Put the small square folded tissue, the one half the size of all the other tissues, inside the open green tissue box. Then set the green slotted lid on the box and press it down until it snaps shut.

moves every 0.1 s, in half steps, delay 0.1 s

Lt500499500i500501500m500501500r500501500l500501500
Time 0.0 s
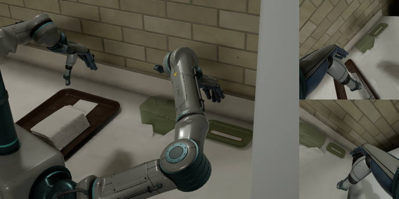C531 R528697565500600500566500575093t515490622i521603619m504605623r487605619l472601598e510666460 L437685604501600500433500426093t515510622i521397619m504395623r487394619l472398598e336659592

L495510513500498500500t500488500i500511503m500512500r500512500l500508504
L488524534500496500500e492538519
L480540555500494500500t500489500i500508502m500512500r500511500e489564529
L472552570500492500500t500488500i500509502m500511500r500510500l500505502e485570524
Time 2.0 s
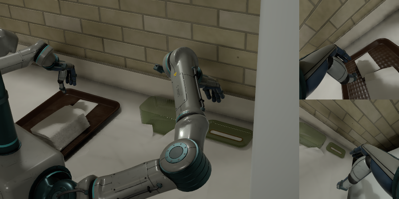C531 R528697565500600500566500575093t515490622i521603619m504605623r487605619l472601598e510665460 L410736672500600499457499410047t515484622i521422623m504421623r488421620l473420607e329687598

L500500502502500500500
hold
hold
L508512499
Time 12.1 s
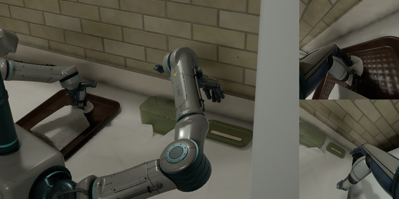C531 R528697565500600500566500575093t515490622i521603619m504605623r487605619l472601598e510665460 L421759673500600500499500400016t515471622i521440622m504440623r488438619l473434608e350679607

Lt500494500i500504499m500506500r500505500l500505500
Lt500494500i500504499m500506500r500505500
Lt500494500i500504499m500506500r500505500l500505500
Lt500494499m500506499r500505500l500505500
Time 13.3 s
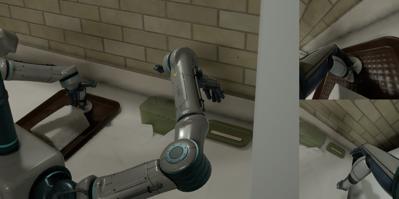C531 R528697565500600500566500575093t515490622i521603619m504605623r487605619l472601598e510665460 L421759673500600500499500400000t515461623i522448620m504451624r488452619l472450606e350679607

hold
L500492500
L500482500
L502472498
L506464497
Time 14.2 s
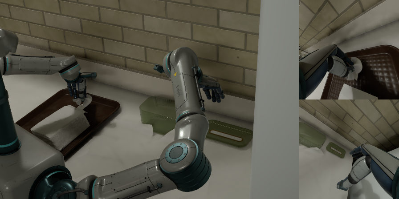C531 R528697565500600500566500575093t515490622i521603619m504605623r487605619l472601598e510665460 L422747672500600500499500400000t515461623i522448620m504451624r488452619l472450606e349675605

L506472497
hold
hold
L500500500
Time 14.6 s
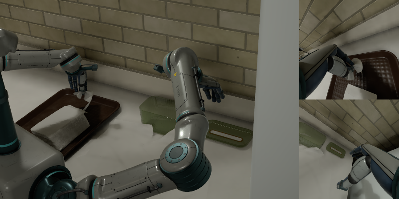C531 R528697565500600500566500575093t515490622i521603619m504605623r487605619l472601598e510665460 L424740672500600500499500400000t515461623i522448620m504451624r488452619l472450606e349674605

hold
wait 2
L521482490
L542462479
L559446471
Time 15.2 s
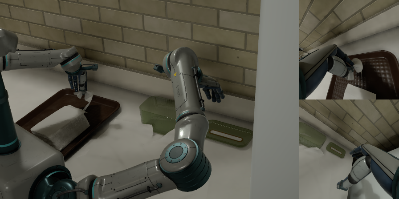C531 R528697565500600500566500575093t515490622i521603619m504605623r487605619l472601598e510665460 L425739671500600500499500400000t515461623i522448620m504451624r488452619l472450606e350673605

L569440466
L574434462
L574438462
L580444459
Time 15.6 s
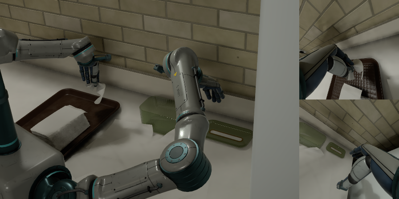C531 R528697565500600500566500575093t515490622i521603619m504605623r487605619l472601598e510665460 L440726664500600500499500400000t515461623i522448620m504451624r488452619l472450606e360665604

L586454456
L588464456500502500500
L592470456500506500500
L591480454500508500500
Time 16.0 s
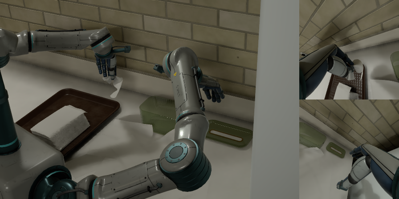C531 R528697565500600500566500575093t515490622i521603619m504605623r487605619l472601598e510665460 L458715654500600500499500400000t515461623i522448620m504451624r488452619l472450606e375658601

L593488453500508498500
L593496453500506498500
L595498451500506500500
L593500451500508500500
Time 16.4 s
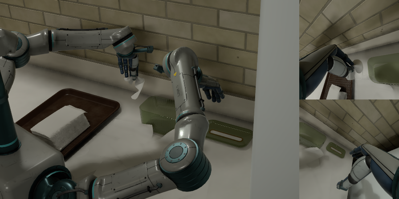C531 R528697565500600500566500575093t515490622i521603619m504605623r487605619l472601598e510665460 L479712644500600500493500400000t515461623i522448620m504451624r488452619l472450606e393657597

L591506454500508498500
L578522463500506498500
L559536471
L535542486
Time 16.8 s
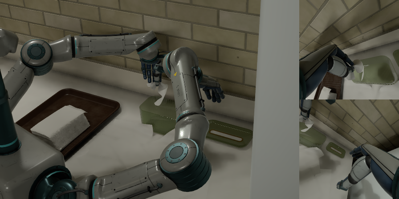C531 R528697565500600500566500575093t515490622i521603619m504605623r487605619l472601598e510665460 L499713634500600500488499401000t515461623i522448620m504451624r488452619l472450606e410662589

L514542496
L502526500
hold
hold
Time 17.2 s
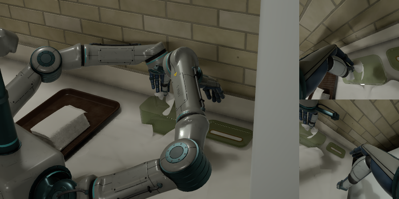C531 R528697565500600500566500575093t515490622i521603619m504605623r487605619l472601598e510665460 L503722632500600500488500401000t515461623i522448620m504451624r488452619l472450606e415666588

hold
hold
hold
hold
L500500500
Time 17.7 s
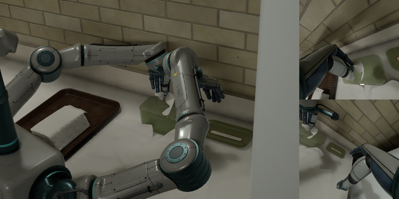C531 R528697565500600500566500575093t515490622i521603619m504605623r487605619l472601598e510665460 L503721632500600500488500401000t515461623i522448620m504451624r488452619l472450606e415666588

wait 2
L500524504500504500500
L501546506500506500500
L501556506500506500500
L501554506500506500500
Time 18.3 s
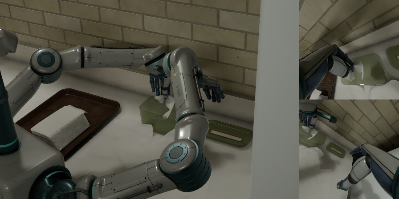C531 R528697565500600500566500575093t515490622i521603619m504605623r487605619l472601598e510665460 L503726633500600500486500401000t515461623i522448620m504451624r488452619l472450606e414668589

L500552504
L500550500
L500550498
L500550500
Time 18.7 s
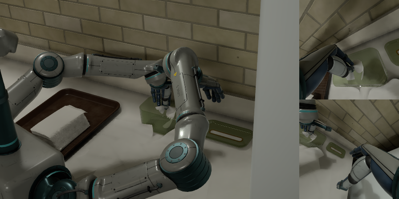C531 R528697565500600500566500575093t515490622i521603619m504605623r487605619l472601598e510665460 L503738634500600500483500401000t515461623i522448620m504451624r488452619l472450606e415673591

L500550500
L500550500
L500546500
L500538500
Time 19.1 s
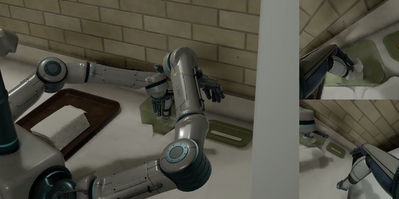C531 R528697565500600500566500575093t515490622i521603619m504605623r487605619l472601598e510665460 L503749634500600500483500401000t515461623i522448620m504451624r488452619l472450606e416679592

L500520500
L500508500
L500500500
hold
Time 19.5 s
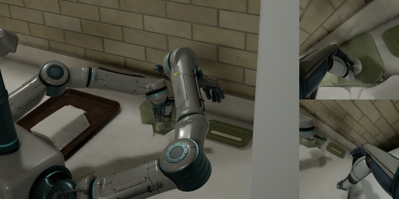C531 R528697565500600500566500575093t515490622i521603619m504605623r487605619l472601598e510665460 L503755634500600500483500401000t515461623i522448620m504451624r488452619l472450606e417681592

Rt500506500i500495502m500494500r500494500l500496502 Ll501501500
Rt500512500i500489503m500488500r500488500l500492504 Lt501488495i499504499m500500498r500495501l499496501
Ri500489503m500488500r500489500 Lt500500498i499494502m500492499r500489501l498489502
Rt500511500i500489502m500488500r500490500l500495503 Lt500509499i499487503m500484501r500483500l499485502
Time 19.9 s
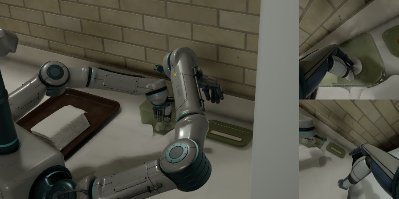C531 R528697565500600500566500575083t515498622i521596621m504597623r488597620l472596601e510665460 L503755634500600500483500401000t515461623i522447620m504450624r488450620l472449606e417681592

Rt500512500i500490501m500488500r500489500l501494502 Lt500511499i499486502m500484499r500488500l500484501
Rt500511500i500488501m500488500r500489500l501493503 Lm500490499r500493499l501491500
Rt500508500i500485500m500488500r500490500l501492503 Li500497500r500496499
Rt500506500m500489500r500489500l500494502
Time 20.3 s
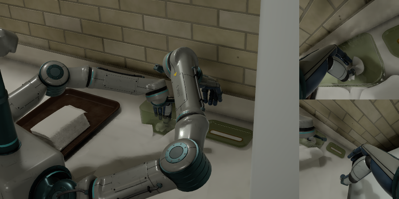C531 R528697565500600500566500575056t515511622i521583623m504582623r488584620l472589604e510665460 L503755634500600500483500401022t515470622i521433623m504434623r487436620l472432608e417681592

Rt500505500i500496500m500495500r500495500l500491502 Lr500498500
Rt500505500i500498500m500496500r500494500l500490502
Rt500506500
Rt500500499i500496499m500497499
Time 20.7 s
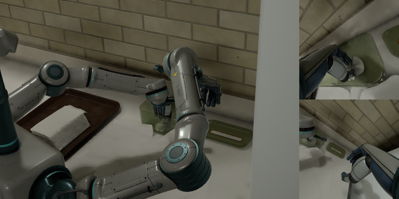C531 R528697565500600500566500575042t515518622i521575623m504574623r488576620l472578607e510665460 L503754634500600500483500401023t515471621i521434623m504434622r487433619l472432608e417681592

Rt501514496i500489498m500494498
Rt500502499i499500500m500499500
Rt501516496i500495499m500496499
Rt499496502i500506501m500503501
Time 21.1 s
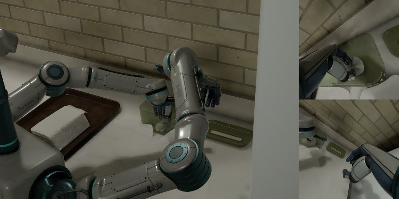C531 R528697565500600500566500575029t516525620i521569622m504570622r488574620l472575607e510665460 L503755634500600500483500401023t515471621i521434623m504434622r487433619l472432608e417681592

hold
hold
hold
hold
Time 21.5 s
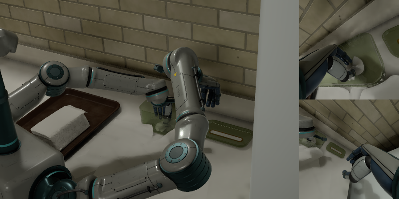C531 R528697565500600500566500575035t515522622i521573623m504573623r488574620l472575607e510665460 L503755634500600500483500401023t515471621i521434623m504434622r487433619l472432608e417681592

L500496500
L500472500
L500444500e490480503
L500426500e488470499
L498418500
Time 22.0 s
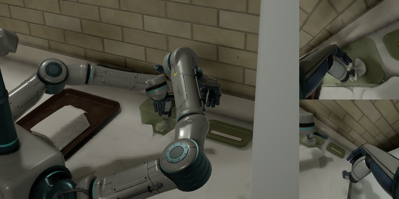C531 R528697565500600500566500575036t514522622i521573623m504573623r488574620l472575607e510665460 L504748634500600500483500401023t515471621i521434623m504434622r487433619l472432608e416679592

L498414500
L494416499
L480420498500502500500
L457426495500504500500
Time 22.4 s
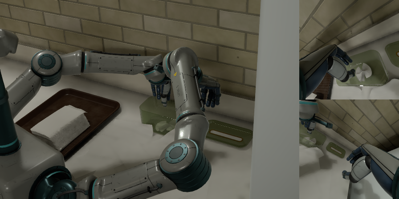C531 R528697565500600500566500575036t514522622i521573623m504573623r488574620l472575607e510666460 L503730634500600500483500401023t515471621i521434623m504434622r487433619l472432608e413670591

L433436491500506502500
L414444489500508502500
L408452488500508500500
L406454488498508500500
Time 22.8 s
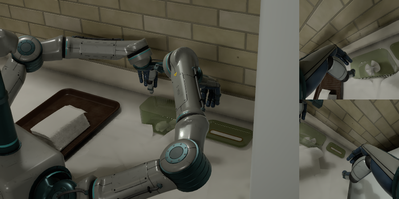C531 R528697565500600500566500575036t515522622i521573623m504573623r488574620l472575607e510666460 L490715632500600501479501402023t515471621i521434623m504434622r487433619l472432608e398658595

L412456490498508502500
L420460491498506502500
L439470491498506502500
L457480495
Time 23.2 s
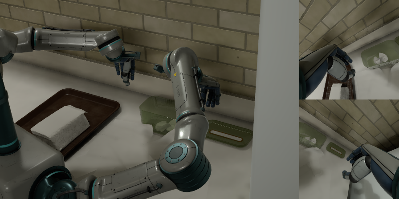C531 R528697565500600500566500575036t515522622i521573623m504573623r488574620l472575607e510666460 L470705629501600500473500404023t515471621i521434623m504434622r487433619l472432608e376652597

L478490498
L494498499500500502500
hold
hold
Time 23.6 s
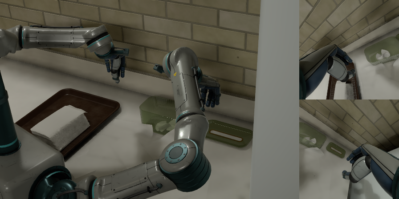C531 R528697565500600500566500575036t515522622i521573623m504573623r488574620l472575607e510666460 L464703628500600500471500404023t515471621i521434623m504434622r487433619l472432608e370651597

hold
R502500502
R509500507504504498500
R515500512505508493500
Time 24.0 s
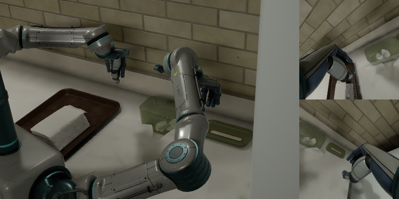C531 R529697565500600500567500575036t515522622i521573623m504573623r488574620l472575607e510666460 L464703628500600500471500404023t515471621i521434623m504434622r487433619l472432608e370651597

R524500517509512491500
R531498525513514489500
R538498532517516486500e498494514
R542494538520516484500e496490515
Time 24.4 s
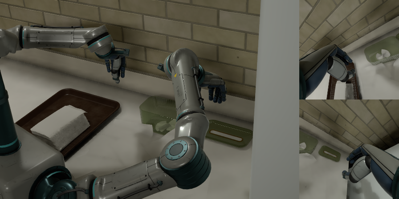C531 R535697570508599508573489568036t514522622i521573623m504573623r488574620l472575607e510666462 L464703628500600500471500404023t515471621i521434623m504434622r487433619l472432608e370651597

R545488541524516481500e498494516
R545486545528514481500e498494520
R546484549532512478500e496494523
R540480554536508476500e497494525
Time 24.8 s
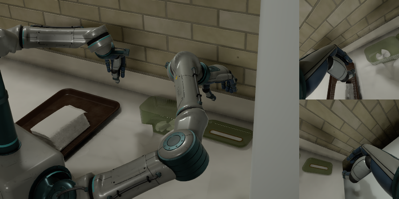C531 R546694580523594524577467555036t514522622i521573623m504573623r488574620l472575607e509664466 L464703628500600500471500404023t515471621i521434623m504434622r487433619l472432608e370651597

R531476559536504478500e495494527
R521476562536496478500e493494531
R511480563534488480500e493496529
R499484564532482482500e493496531
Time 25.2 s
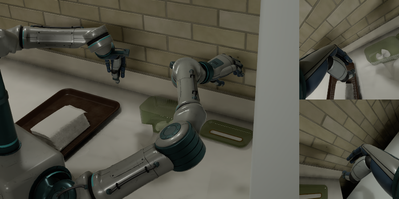C531 R552689594537580547569442543036t515522622i521573623m504573623r488574620l472575607e508662472 L464703628500600500471500404023t515471621i521434623m504434622r487433619l472432608e370651597

R487492564529476487500e493496531
R473504561523470489500e491496531
R464518556513466492500e489494531
R457532551506464497500e490496533
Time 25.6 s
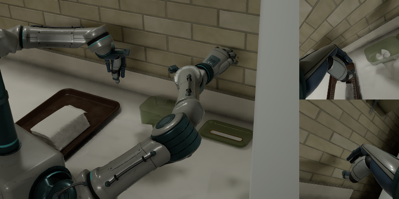C531 R548688609533566568555428543036t515522622i521573623m504573623r488574620l472575607e506661479 L465703628500600500471500404023t515471621i521434623m504434622r487433619l472432608e370651597

R457544543496466502500e489498531
R459558531489468505500e489500531
R462568520481470508500e487498530
R471574509475476511500e487498528
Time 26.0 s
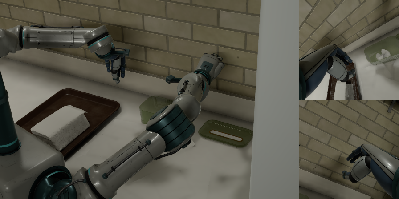C531 R538699617513570570543432559036t515522622i521573623m504573623r488574620l472575607e504660487 L464703628500600500471500404023t515471621i521434623m504434622r487433619l472432608e370651597

R480580500469484510500e487498528
R491578489467490508500e487498526
R500574482466496506500
R511568477464502504500
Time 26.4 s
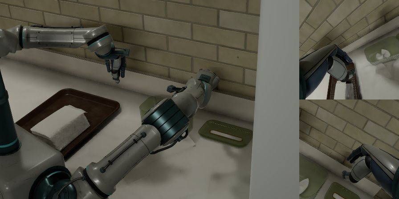C531 R534717616501585552539452578036t515522622i521573623m504573623r488574620l472575607e501660493 L464703628500600500471500404023t515471621i521434623m504434622r487433619l472432608e370651597

R515560472466506504500e486496522
R521548471470510501500e490498517
R527542469472512497500e490498517
R527532473477512496500e488498515
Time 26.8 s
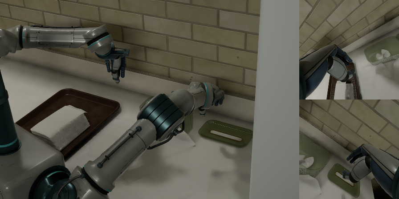C531 R538730609502595530545473585036t515522622i521573623m504573623r488574620l472575607e498659497 L464703628500600500471500404023t515471621i521434623m504434622r487433619l472432608e370651597

R525526475481512496500e489498513
R522518479483512496500e491498511
R517512486487510495500e491498509
R511508489491506495500e495500507
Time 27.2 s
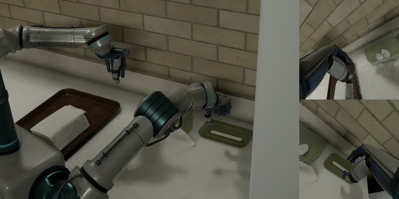C531 R544736603506598516552483584036t515522622i521573623m504573623r488574620l472575607e497659500 L464703628500600500471500404023t515471621i521434623m504434622r487433619l472432608e370651597

R506504495e498500502
hold
R500500500
hold
hold
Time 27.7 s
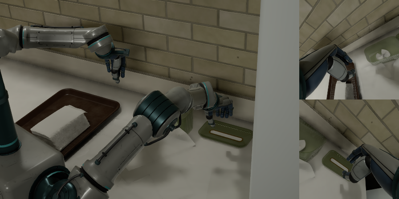C531 R545736602509599513553484584036t515522622i521573623m504573623r488574620l472575607e496659501 L465703628500600500471500404023t515471621i521434623m504434622r487433619l472432608e370651597

R502526504
R503552506500502500500
R503566508
R503564510
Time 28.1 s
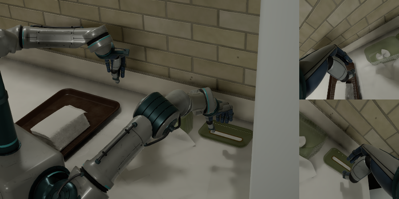C531 R545744602509599513553484583036t515522622i521573623m504573623r488574620l472575607e496662504 L464703628500600500471500404023t515471621i521434623m504434622r487433619l472432608e370651597

R503556506
R500544504
R502536502
R500530502
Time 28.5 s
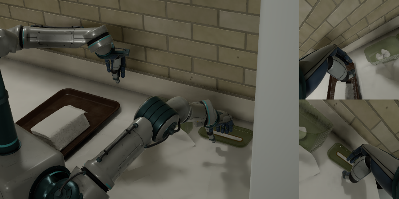C531 R545755603508599513553484583036t515522622i521573623m504573623r488574620l472575607e495668509 L465703628500600500471500404023t515471621i521434623m504434622r487433619l472432608e370651597

R500522500
R500518500
R500510500
hold
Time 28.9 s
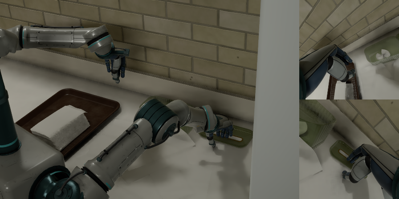C531 R545759604509599513553484583036t514522622i521573623m504573623r488574620l472575607e495671511 L464703628500600500471500404023t515471621i521434623m504434622r487433619l472432608e370651597

Rt501499500
L502502502
hold
R500502500
R498498498
R490498487498500502500
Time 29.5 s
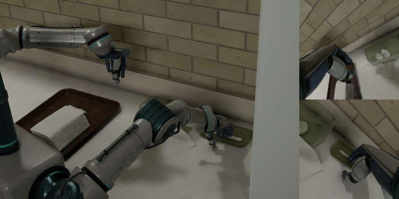C531 R545760603509599513553484583035t515523621i521573623m504573623r488574620l472575607e495671511 L464703628500600500471500404023t515471621i521434623m504434622r487433619l472432608e370651597

R483498474
R480498468498500502500
R478498468496500502500
R480498468
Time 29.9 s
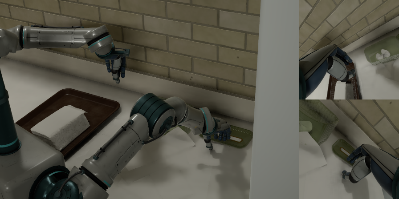C531 R542759599507599512554486583036t515522622i521573623m504573623r488574620l472575607e493665510 L465703628500600500471500404023t515471621i521434623m504434622r487433619l472432608e370651597

R483496474496500502500
R493476491
R501456508498500502500
R499456530501500510500
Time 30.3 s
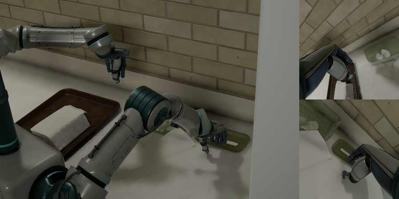C531 R539757594506599510554488583036t515522622i521573623m504573623r488574620l472575607e491659508 L465703628500600500471500404023t515471621i521434623m504434622r487433619l472432608e370651597

R499466546502498520500
R502474556503498528500
R504478556503500528500
R501484548503500524500
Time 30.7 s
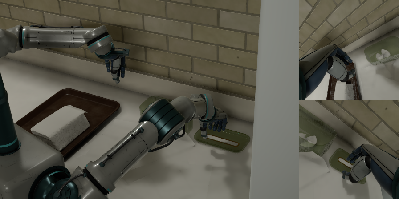C531 R538749603493599511554495584036t515522622i521573623m504573623r488574620l472575607e500668502 L465703628500600500471500404023t515471621i521434623m504434622r487433619l472432608e370651597

R498488536504498518500
R498494518
R500498504502500502500
hold
